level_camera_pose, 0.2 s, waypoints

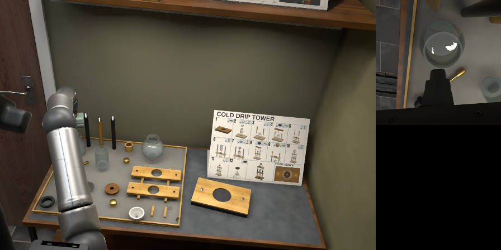R -414 1010 1236, 0 100 1, 98 0 21, 0. Base. Camera 1910, 5 59 81, 100 -8 0
R396753559500600501598500521000 B500500500

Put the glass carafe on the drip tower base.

R397751559500600500598500522000
